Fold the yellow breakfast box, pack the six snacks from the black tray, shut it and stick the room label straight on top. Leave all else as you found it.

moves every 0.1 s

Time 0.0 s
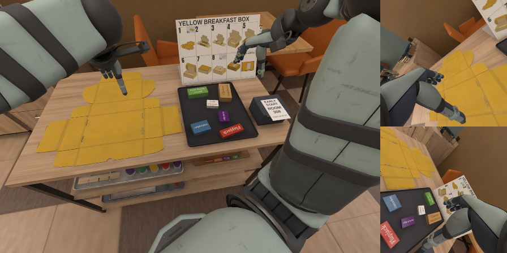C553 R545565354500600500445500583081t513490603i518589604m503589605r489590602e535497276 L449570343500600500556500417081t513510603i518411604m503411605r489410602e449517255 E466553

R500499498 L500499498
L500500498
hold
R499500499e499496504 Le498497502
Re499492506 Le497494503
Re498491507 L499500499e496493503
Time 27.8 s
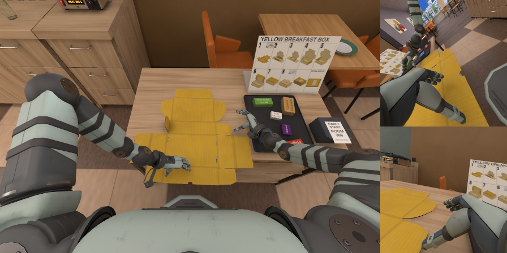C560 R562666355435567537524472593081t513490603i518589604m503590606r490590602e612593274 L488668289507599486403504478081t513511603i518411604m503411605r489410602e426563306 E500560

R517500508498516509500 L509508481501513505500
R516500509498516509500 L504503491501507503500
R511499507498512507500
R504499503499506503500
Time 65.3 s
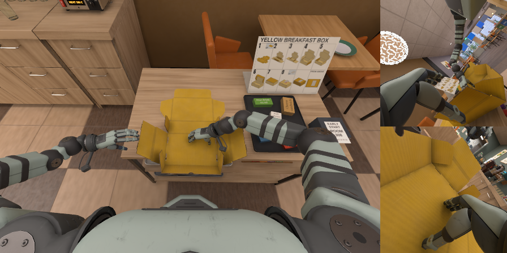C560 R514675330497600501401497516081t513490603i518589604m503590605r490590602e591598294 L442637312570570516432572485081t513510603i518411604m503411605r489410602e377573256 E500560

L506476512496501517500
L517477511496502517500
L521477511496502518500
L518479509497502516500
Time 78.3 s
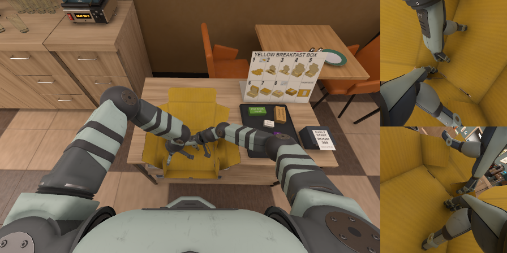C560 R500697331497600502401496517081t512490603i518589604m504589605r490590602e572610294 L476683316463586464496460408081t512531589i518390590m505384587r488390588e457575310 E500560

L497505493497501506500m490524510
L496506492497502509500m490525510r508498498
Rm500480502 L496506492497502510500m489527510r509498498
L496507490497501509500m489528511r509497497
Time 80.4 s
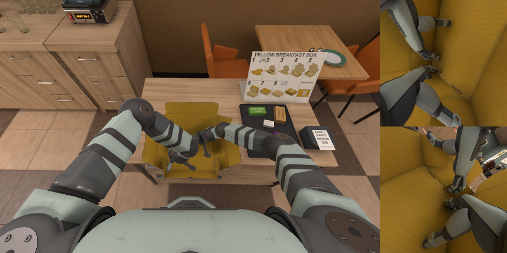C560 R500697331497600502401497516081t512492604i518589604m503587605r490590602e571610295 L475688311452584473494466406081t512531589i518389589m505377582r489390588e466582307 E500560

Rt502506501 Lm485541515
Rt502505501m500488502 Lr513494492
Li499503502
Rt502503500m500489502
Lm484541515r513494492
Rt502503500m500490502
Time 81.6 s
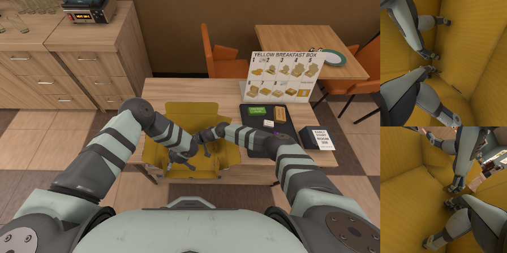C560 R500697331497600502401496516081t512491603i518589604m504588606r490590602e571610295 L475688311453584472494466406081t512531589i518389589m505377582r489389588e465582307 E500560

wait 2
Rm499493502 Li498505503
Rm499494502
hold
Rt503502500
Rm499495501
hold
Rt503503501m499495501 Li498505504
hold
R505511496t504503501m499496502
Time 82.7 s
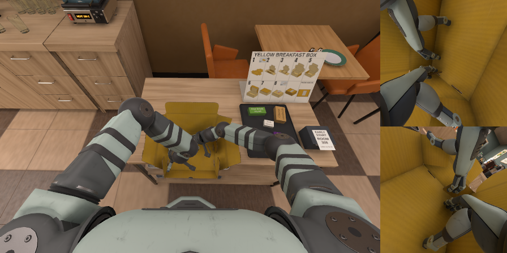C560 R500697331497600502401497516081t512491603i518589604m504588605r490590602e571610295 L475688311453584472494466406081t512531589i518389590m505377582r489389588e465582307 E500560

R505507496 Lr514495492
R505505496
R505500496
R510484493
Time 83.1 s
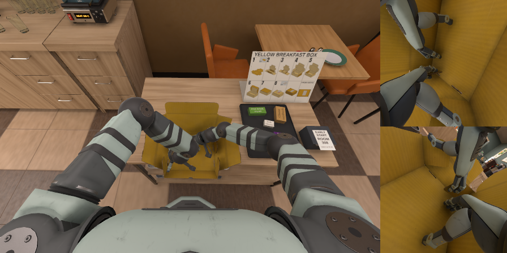C560 R502696329499600500401499516081t516494603i518589604m502588607r490590602e573610294 L476688310453584473494466406081t512531589i518389590m505377582r490389588e465582307 E500560

R516464490t499497500m500494501 Li497506504m484541515
R519452489t497496500m500502499e538478497
R519452487t497496500m501504498e536479494 L494506493r513494491
R518459484498504502500
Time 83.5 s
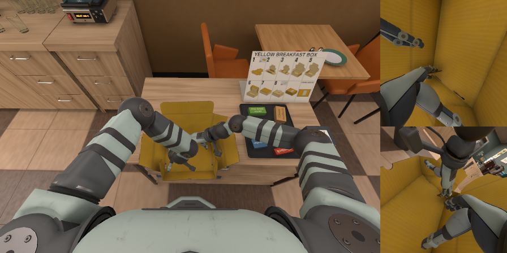C560 R510676324499600501402499517081t513490603i518589604m503588606r490590602e588601293 L475688310453583472494465406081t512531589i518389589m499382584r489392590e465582307 E500560

R517468481496510504500m501502499 Li497507504m487540514
R516480479494513506500 Lm490539513
R515491478494515507500m500501500 Lm491539513
R513497479494516507500 Lr515489488
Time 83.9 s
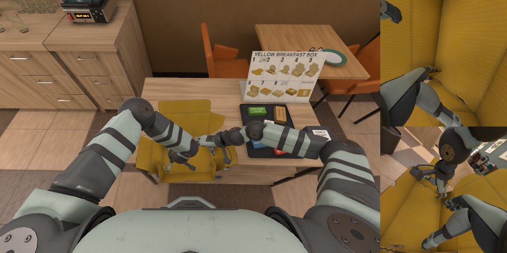C560 R517668315489599494408492538081t513490603i518589604m504589605r490590602e602597284 L475688310452583471495465406081t512531589i517390590m499382585r488393590e465582306 E500560

R510499479494516507500 Lr515488487
R510499479494516508500 Lm492539513r516488487
R511499479494516508500e519502470 Lr516487486
R511499478494516507500e518500470 Lm492538513r516487485
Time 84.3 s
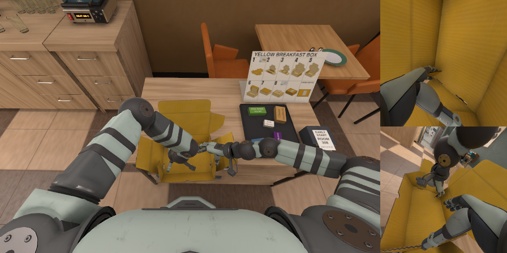C560 R522668305476596489421487560081t513490603i518589604m504590605r490590602e612598271 L475688310452583471495465406081t512531589i517390590m499382585r489392590e465582307 E500560

R511499478494516507500e516497472 Lm493538513r516486485
R511498477494515507500e515495472 Lr517486484
R512498477494515507500 Lr517486483
R512499477494516508500 Lm494538513
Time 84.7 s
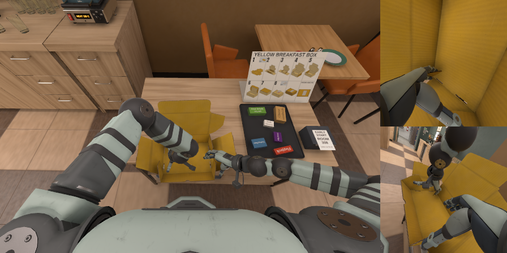C560 R526667297464593488436486576081t513490603i518589604m504590605r490590602e618596259 L475688310452583471496465406081t512531589i517390590m499382585r489391590e465582307 E500560

R511500477494516508500 Lr517486482
R511500477494516507500 Lm494538513
R511500477494516507500 Lm494538513r518485481
R511502477494516507500 Lm495538513
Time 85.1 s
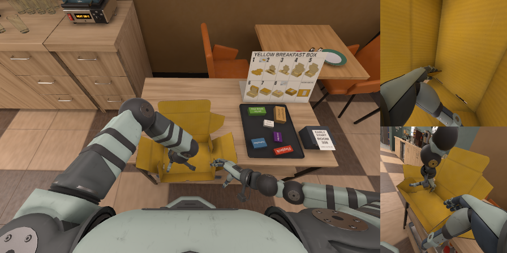C560 R532667286450586490462488592081t513490603i518589604m504590605r490590602e622593249 L475688310452583471496465406081t512531589i518390590m500382585r489391590e465583307 E500560

R510504478495515507500 Lr518485480
R506514484496511505500 Lr518485480
R503524491498507503500 Lm495537513r518484479
R500519496 Lm496537514
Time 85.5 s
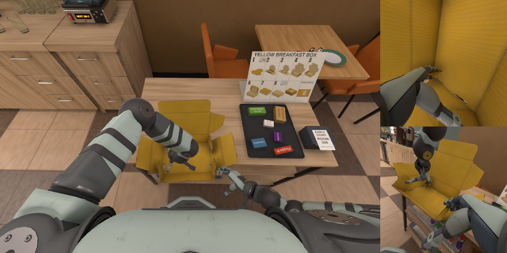C560 R535673280443582494476491597081t513490603i518589604m503590605r490590602e622595245 L474688310452583471496465406081t512531589i518390590m501382585r489391590e465583307 E500560

Lr518484478
R499501499499500500500
Lm496537514
Lr517484477
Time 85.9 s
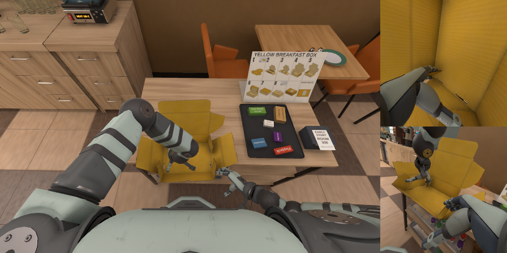C560 R535674280442581494477491597081t513490603i518589604m503590605r490590602e622596245 L474688310452583471496465406081t512531589i518390589m501382585r490391589e466583307 E500560

Li501506506m498520513r510488487
Li502506507m503505509r497491494
Li502507506r496490492
Lm502506508r495487489
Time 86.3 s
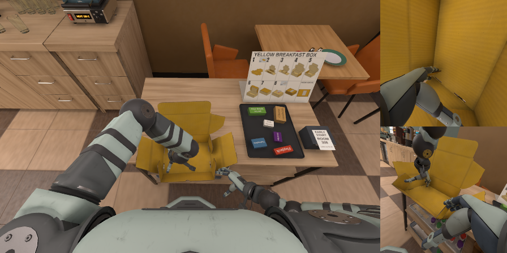C560 R535674280442581494477491597081t513490603i518589604m503590605r490590602e622596245 L474689310451582470497464407081t512531589i521390592m504379587r485389589e466583307 E500560

Li500506505r500485486
Lm500506507r505486485
Li500506504m500506507r512488485
Li500506505m500507508r514491488
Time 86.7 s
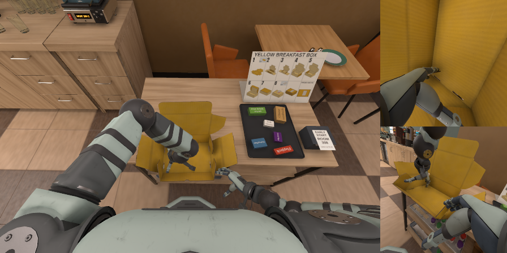C560 R535674280442581494477491597081t513490603i518589604m503590605r490590602e622596245 L474689309451581469498463407081t512531589i522390592m506377587r483383585e466583307 E500560

Lr514493489
R499500500 Li500505504m499507508r514495490
Li500505504m499507507r514496491
Li500505504m498508508
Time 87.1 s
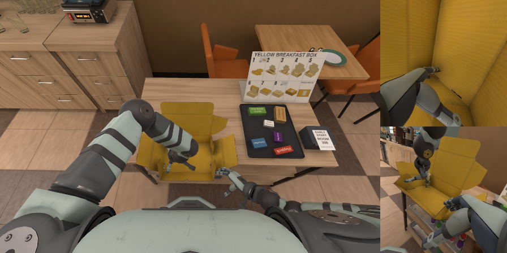C560 R535674280442581493477491597081t513490603i518589604m503590605r490590602e622596245 L474689309452581468498463407081t512531589i523389592m509376587r486386586e465583307 E500560

Lm498507508r512492490
Li500504503m499507508r512489488
R496498497 L501502498494500501500r512489488
R493497493 L501501498493500502500i500504503m498508508r510491489
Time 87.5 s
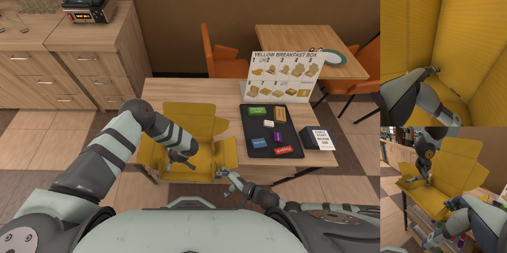C560 R534674279442581494477491597081t513490603i518589604m503590605r490590602e622596245 L474689309452581466499461408081t512531589i525389592m512375587r488381582e465583307 E500560

R490498492 L502501499492500502500i500505504r510493491
R489499494500499500500 L502501499492499502500m498508509r510496494
R493500497e498505497 Lm499508509r510500498
L500503498494501501500i499504503r510503501
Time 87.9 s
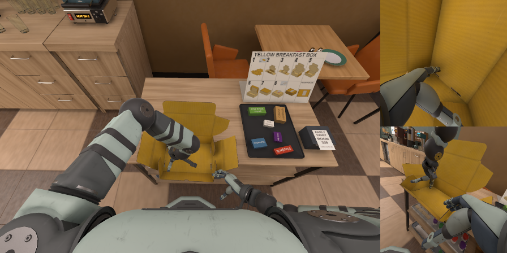C560 R531673277442581493476491597081t513490603i518589604m503590605r490590602e621598244 L475688310451579463502458409081t512531589i526390592m515375589r489383584e466583307 E500560

Li500503503m499507508r510501499
R499499500 Li500503502m499507507r510498496
Li500503502m499507507
R496501498500502500500 Li500502502m499507507
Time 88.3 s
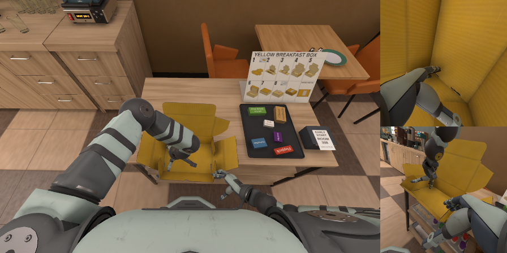C560 R531673277442581493476491597081t513490603i518589604m503590605r490590602e621599244 L474688310451579462502457410081t512531589i527391592m517376589r490386587e466583307 E500560

R493504498500504500500 Li501502502m499507507
R494508503 Li501502501m499507507
R497511510 Lm499507507
R497509516500501499500 Lm499507507
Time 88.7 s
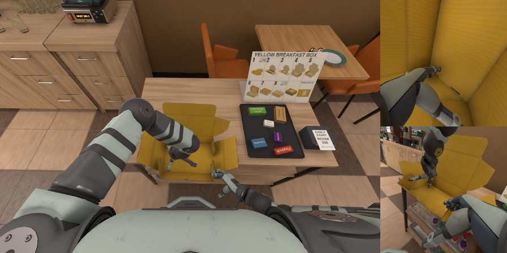C560 R529677280442581495479491597081t513490603i518589604m504589605r490590602e619603245 L474688310451578462502457410081t512531589i529392593m519376589r491387588e466583307 E500560

R496505520 Li500501501m500507507
R496504520500500500500 Li500501501
R496505519 Lm499507507
R497506517m498500500 Li500502501m499507507r508495494
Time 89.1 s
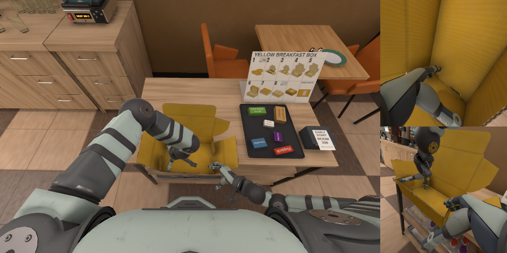C560 R527679288442581496480491597081t513490603i518589604m505590605r489590602e617605249 L474688310451578462502457410081t512531589i530391593m522376589r491387588e466583307 E500560

R499507515 Lm499507507
R499507514m497499500 Li500502501m499507507r508496494
R499507514 Li501500500m499507507r508496495
R499505509m497499501 L501505497498502499500t502501499i500499499r508496494
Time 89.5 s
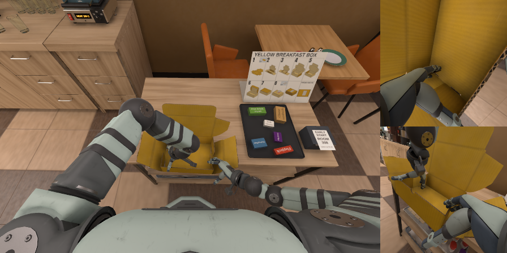C560 R527681294442581496480491597081t513490603i518589604m505588605r489590602e615606252 L474688310451578462502457410081t512531589i531391593m524377589r492387588e466583307 E500560

L501508496500503499500t503502498i500498498r508495494
Rm496501500 L501507496500503499500t504499501i501508506m496504505r507493492
Rm495502500 Lt501500500m499509508r506495494
Lm499510509
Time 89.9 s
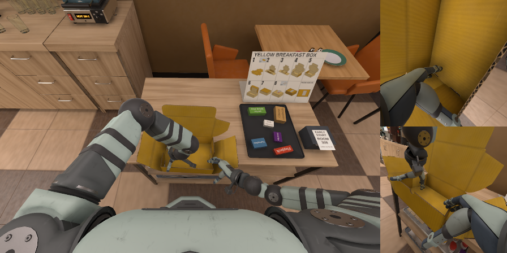C560 R527682295442581496480490597081t513490603i518589604m505588606r488589602e615607253 L474689310452580463501458409081t511531589i533396596m524378590r491387589e465583307 E500560

L500506496499503500500i500506504
Rm495502499r502502500 L500506496i499505503m499508507
Rm495503499r503502500 Lt498498503m499509507
Rm494503499 Lt492490508m499509508
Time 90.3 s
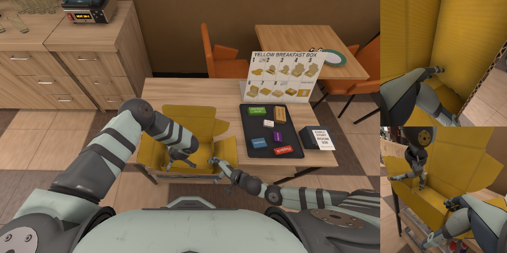C560 R527681295442581496480490597081t513490603i518589604m505589605r488590603e615607253 L474689310452580463500458409081t508530590i532402599m524381593r490388589e465583307 E500560

hold
Lt496493505m498509508
Rm493503499 Lt501497503
Rr504501499
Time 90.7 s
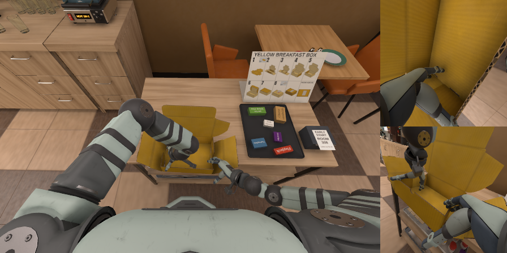C560 R527681294442581496480490597081t513490603i518589604m504589605r488590603e615607253 L474689310452580463500458409081t503526594i532402599m524381593r489386588e465583307 E500560

Lt502498502m497509508
Rm493503499
Rr505501499
hold
Rr505501500
Rm492503499
Rr506501500
hold
L499506497500503500500
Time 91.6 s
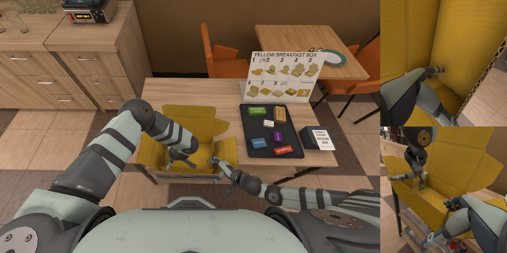C560 R527681294442582496480490597081t513490603i518589604m504590605r488590602e615607253 L474689310452580464500459409081t504526594i532402599m524382594r489386588e465583307 E500560

R500500501 L498507498502504500500
R500492501r507500499e503496497
R500483502m491503499e506491496 Lm498508507
R499476502 Lm499508507
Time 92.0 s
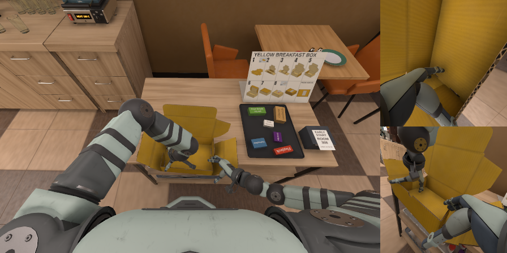C560 R527677295442582496480491598081t513490603i518589604m500592605r491591602e616605252 L474689310452581466498460408081t501526593i532402599m524383595r490386587e465583307 E500560

R498477500m498500500r502500500 Lm499508507
R498485499m501498500r499499501 Lm499509507
Rm502498501
Rm502498500
R499499500m502499500
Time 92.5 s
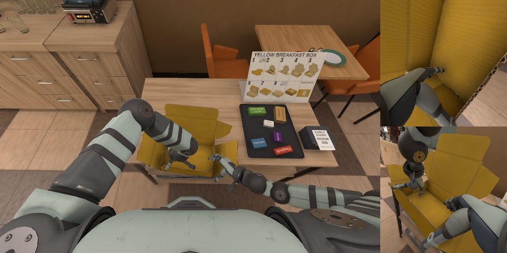C560 R527672295442581496480491598081t513490603i518589604m502590605r490590602e618602252 L474689310452581466498460408081t501526593i532402599m524383595r490386587e465583307 E500560

R499497500501499499500
R499482500504495497500m501500500
R500465500508490495500
R502462502510487494500
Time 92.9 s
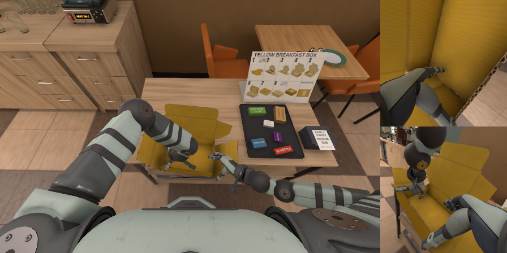C560 R527664295446584497472486595081t513490603i518589604m503590605r490590602e620597252 L474689310452581466498460408081t501526593i532402599m524383595r490386587e465583307 E500560

R505468505511486494500
R510478510511486494500
R515487514511486494500
R519493517510486494500
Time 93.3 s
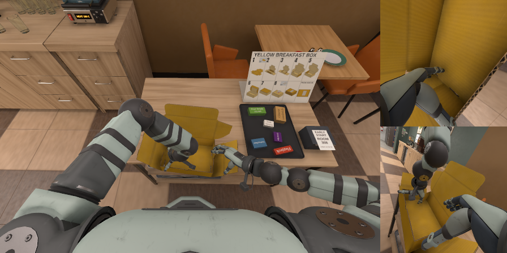C560 R532654299454589501451474583081t513490603i518589604m503590605r490590602e624587251 L474689310452581466498460408081t501526593i532402599m524383595r490385587e465583307 E500560

R521496518510487494500
R521497518511487494500
R521497518511486494500
R521497518510486493500
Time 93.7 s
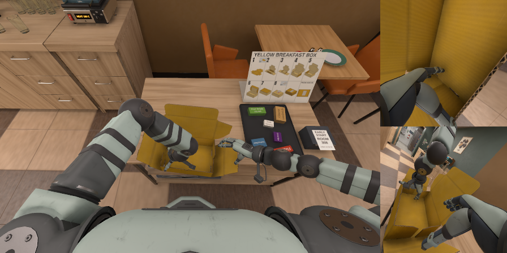C560 R541653306461592506435468569081t513490603i518589604m503590605r490590602e625582251 L474689310452581466498460408081t501526593i532402599m524383595r490385587e465583307 E500560

R521498517510487494500
R526501515511487495500
R533504511512488497500
R538512498510492502500
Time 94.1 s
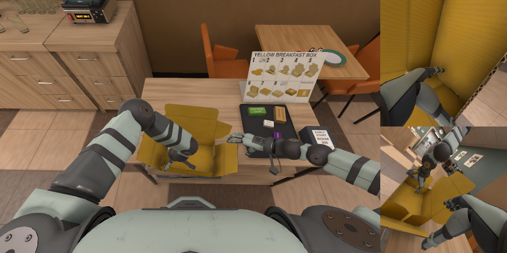C560 R553653313467593514420464548081t513490603i518589604m503590605r490590602e626579250 L474689310452581466498460408081t501526593i532402599m524383595r490385587e465583307 E500560

R541520485508497507500
R541524478506499510500
R539525478506500511500
R527530484505500510500e496523500
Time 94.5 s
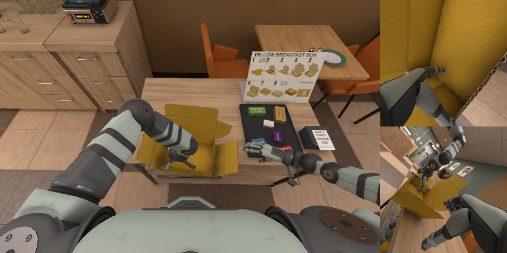C560 R572663306454585524424448539081t513490603i518589604m503590605r490590602e626580246 L474689310452581467498461408081t501526593i532402599m524383595r490385587e465583307 E500560

R513535490504500509500
R501538495504500508500
R494536500504500507500
R493523500
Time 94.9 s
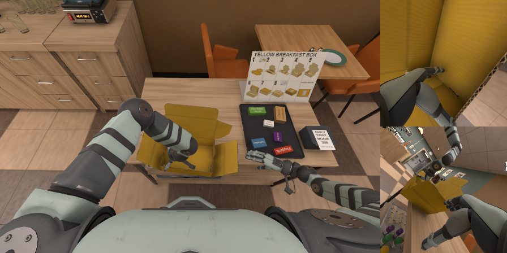C560 R575678304443577529431436535081t513490603i518589604m503590605r490590602e620597249 L474689310452581466498460408081t501526593i532402599m524383595r490385587e464583307 E500560

R496508500
hold
hold
R489498503501498501500t500501500i500499500m500498500r499499500 L498508497501502501500
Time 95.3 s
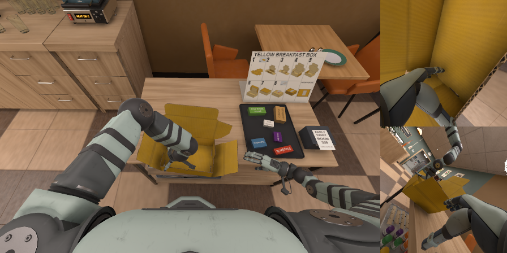C560 R574680304443577529432436535081t513490603i518589604m503590605r490590602e619600249 L474689310452581467498461408081t501526593i532402599m524383595r490385587e465583307 E500560

R479498505501495502500t500504501i500496501m500494500r499495500 L498509497
R474498506501494502500t500507501i500493501m500491500r500492500 L497510497501502500500
R473497505501494502500t500508501i500493501m500490500r500490500 L497511497502503500500
R471491506501493503500t500506500i500494500m500494500r500496500 L497511497
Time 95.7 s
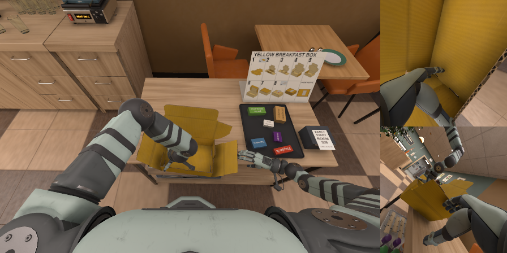C560 R564679306438574526431433528072t513496604i518582605m503581605r490582603e617601254 L474689310452582469496463407081t499526593i532402599m524383595r489386587e465583307 E500560

R470486507501491504500t499505500i500496500m500495500r500496500
R469484508502489505500t499505500i500496500r500496500 L497511498
R467483508501488505500t500506500m500498500 Lm498509507
R466486509501488504500t501518500i500490501m500494500 Lm498510507
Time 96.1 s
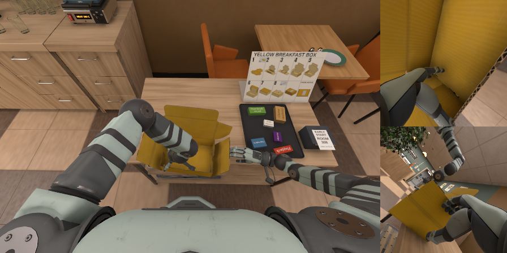C560 R552674309431569519433428518062t512502604i517577605m503576605r489577603e615601261 L474689310452582470496463407081t498526593i532402599m524383595r489386587e465583307 E500560

R465490509501490504500t502529497i500484500m500492500
R465496508500494504500t500496500i500501500m500502501e488510512
R467502507500497503500i500507499m500506500
R472511505m500505500
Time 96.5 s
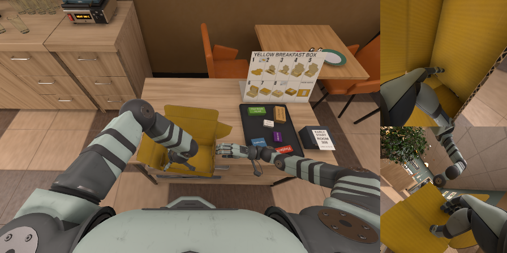C560 R536671312424564510436424508049t513511605i518572606m503574606r489576603e610605267 L474690310451582470496463407081t498526593i532402599m524384595r489384586e465583307 E500560

R477517504i500504499
R482517503499501494500i500502500m500501500
R486513502498500487500
R489508502498500483500
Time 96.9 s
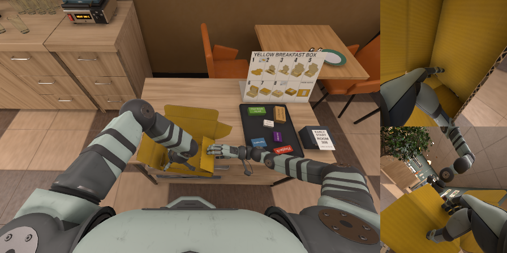C560 R528677313430570509430429509061t513504605i518576605m503578605r489576603e605608272 L474690310451582470496463407081t498526593i532402599m524384595r489384586e465583307 E500560

R492505502497500481500m500498500
R493504501497500480500
R493504501497500481500m500498501
R493504502497500481500e500488510
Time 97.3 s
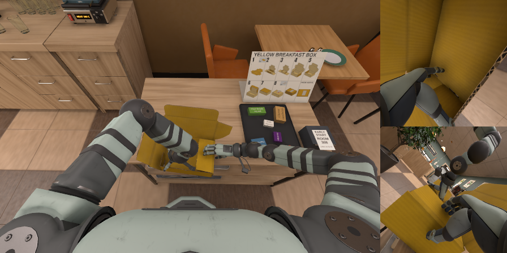C560 R526680313452587507413451511060t513503605i518576605m503576605r489576603e607599277 L474690310451582470496463407081t498526593i532402599m524384595r489384586e465583307 E500560

R494505502498500481500
R494507502498500481500
R494508501497500481500
R494508501497500481500
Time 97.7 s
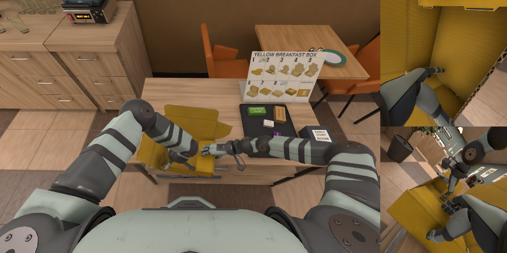C560 R525682314478597504403478513059t513503605i518576605m503575605r489576603e605596283 L474689310451582469496463407081t498526593i532402599m524384595r489384586e465583307 E500560

R495508501497500482500
R497505502498500489500m501500500
hold
R499501500500500499500
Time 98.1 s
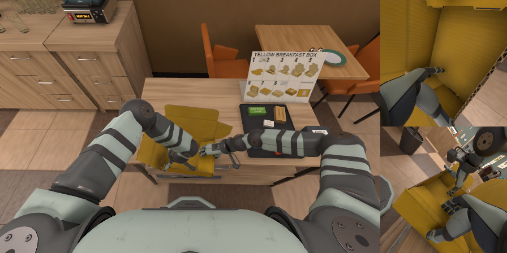C560 R525684314494600501401494513060t513503605i518576605m504576605r489576603e601594288 L474689310451582469496463407081t498526593i532402599m524384595r489384586e466583307 E500560

R499501500
hold
Rt500501500i500499500m499500500r500499500
R500503500499500499500t500504500i500496500r500496500
